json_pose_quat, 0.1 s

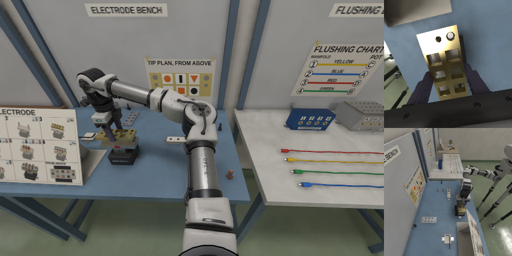R 607 450 150, 1 0 -100, 97 24 1, 58. Base. Camera 253 24 544, 75 21 -63, 27 -96 0
{"arm": {"position": [0.607, 0.450, 0.150], "rotation": [0.002, 0.615, 0.789, 0.004], "gripper": 0.058}, "base": [0.000, 0.000, 0.000]}

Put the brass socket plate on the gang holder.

{"arm": {"gripper": 0.048}}
